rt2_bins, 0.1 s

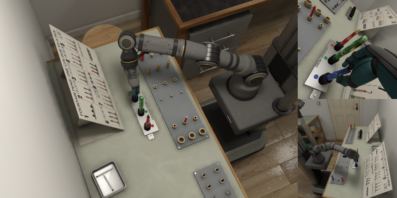R 562 -94 964, 0 -1 -100, 23 97 -1, 22, tips 13 22 105, 18 57 105, 3 57 105. Base. Camera 776 476 2148, -19 -39 -90, -92 38 3

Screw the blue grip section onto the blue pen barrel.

0 128 128 128 128 128 128 186 128 128 128 128 128 128 128 128 128 128 128 128
